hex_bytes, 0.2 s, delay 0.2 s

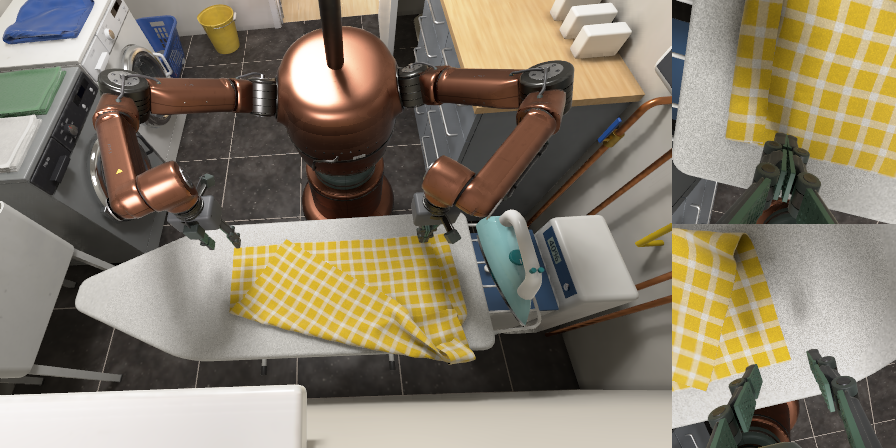R -353 757 342, 1 100 0, -100 1 -4, 58. L 175 806 363, 0 100 1, -100 0 -4, 0. Camera 1730, -7 89 45, 100 7 0

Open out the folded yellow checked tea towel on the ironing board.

8008008008008008009547F56F082C800800800FFC
